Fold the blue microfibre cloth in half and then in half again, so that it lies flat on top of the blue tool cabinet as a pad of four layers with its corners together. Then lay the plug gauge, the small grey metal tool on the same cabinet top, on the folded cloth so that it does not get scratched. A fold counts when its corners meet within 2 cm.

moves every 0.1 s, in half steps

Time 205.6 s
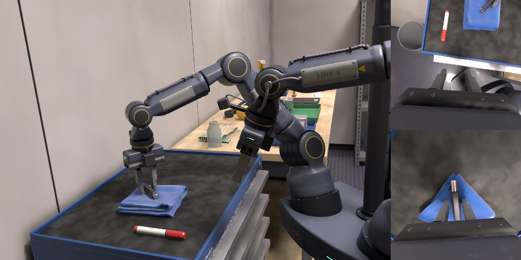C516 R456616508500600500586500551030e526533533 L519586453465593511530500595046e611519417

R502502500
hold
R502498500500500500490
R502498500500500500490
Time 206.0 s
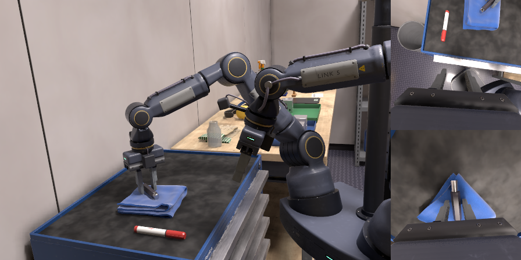C516 R456616508500600500586500551030e526533533 L519586453465593511530500595046e611519417

R502498500500500500490
hold
R502498500500500500490
R502498500500500500490
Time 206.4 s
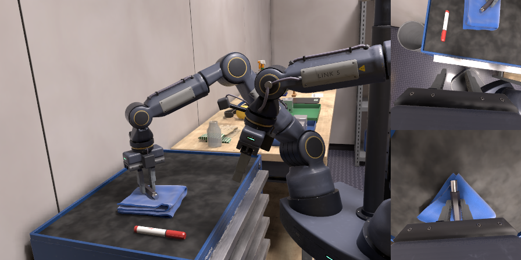C516 R456616508500600500586499551022e526533533 L519586453465593511530500595046e611519417

R502498500498500500490
hold
R504494500
R504474498
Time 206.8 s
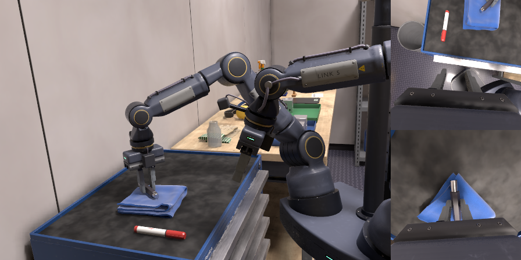C516 R456616508500600499586500551021e526533534 L519586453465593511530500595046e611519417

R506454494
R516442477
R525446460
R529480454
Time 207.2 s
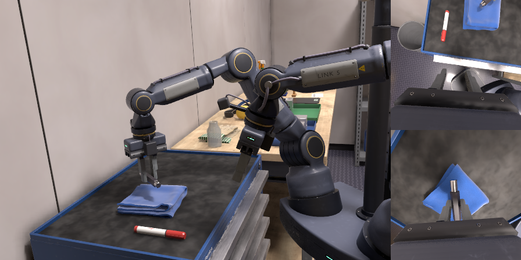C516 R460605501500600499586500551021e530531533 L519586453465593511530500595046e611519417

R527518458
R520538472
R509536489
R504520498
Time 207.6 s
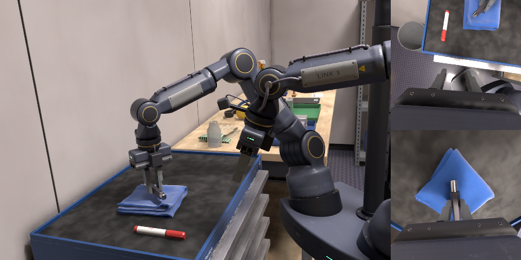C516 R463613496501600500586500551021e530531530 L519586453466593511530500595046e611519417

hold
hold
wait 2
R502500500
R502504500
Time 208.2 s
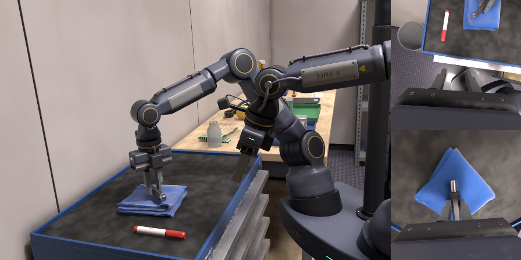C516 R463613496500600500586500551021e530531530 L519586453465593511530500595046e611519417

R502508500
R502510500
R504510500
R504508500
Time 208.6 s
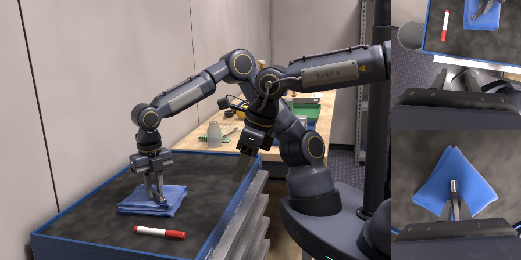C516 R463616496500600500586500551021e529531530 L519586453465593511530500595046e611519417

R502508500
R502508500
R502510500
R502498500
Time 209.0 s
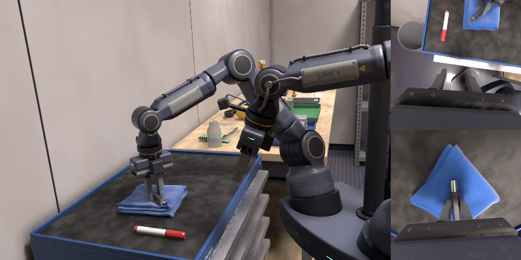C516 R463617496500600499586500551021e529531530 L519586453465593511530500595046e611519417

hold
hold
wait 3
R502498500500500500529
R502500502502500502500
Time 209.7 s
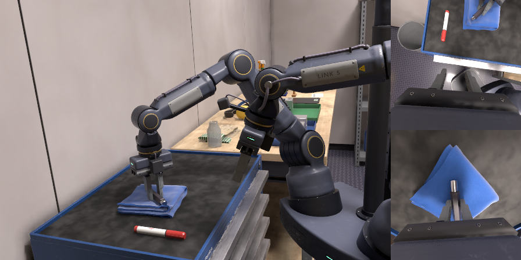C516 R463617496500600500586500551021e529531530 L519586453465593511530500595046e611519417

R502496502502502502500
R502476500
R504454500
R506432504
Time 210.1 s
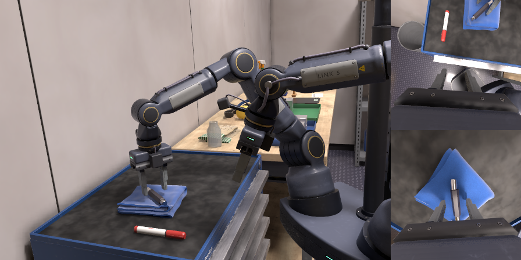C516 R463610497500600501587500550050e530530530 L519586453466593511530500595046e611519417

R511418509
R524422524
R533434538
R537444541
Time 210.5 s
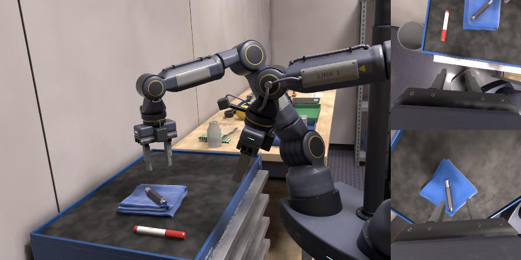C516 R467596501500600500587500550050e538526535 L519586453466593511530500595046e611519417

R533454538
R528464530
R522472522
R513482513
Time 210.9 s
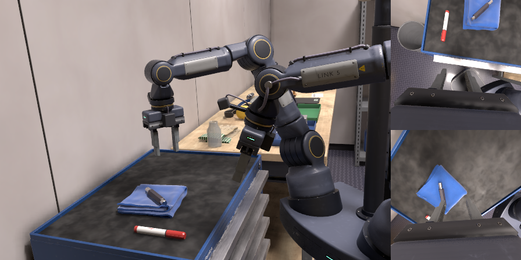C516 R473587509499600500587500550050e544523541 L519586453466593511530500595046e611519417

hold
hold
hold
hold
